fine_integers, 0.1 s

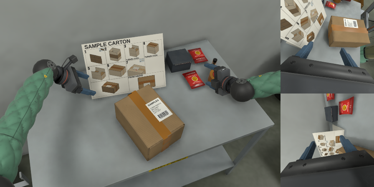R 747 -199 270, 88 4 -47, -47 -2 -88, 80. L 898 311 264, 1 -70 -72, -100 -2 0, 90. Base. Camera 184 385 1110, 55 -25 -80, -39 -92 2
74702,-19926,27038,-15923,15165,-9088,8037,89819,31071,26397,17856,-17532,7212,9021,0,0,0

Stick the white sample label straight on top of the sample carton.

done
